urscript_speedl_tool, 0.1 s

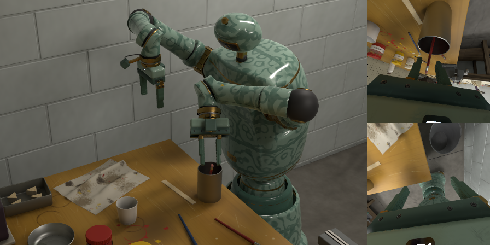R -106 814 1654, 1 100 0, -50 0 87, 106. L 76 856 1331, 2 73 -69, 100 1 3, 34. Camera 1887, 0 48 88, 100 0 0

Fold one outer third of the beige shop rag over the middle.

speedl(in_tool([0.124, -0.035, 0.075, 0.04, -0.16, 0.85]), a=5) # right
rq_move(44) # right
speedl(in_tool([-0.030, -0.011, -0.146, 0.04, 0.11, -0.04]), a=5) # left
rq_move(176) # left
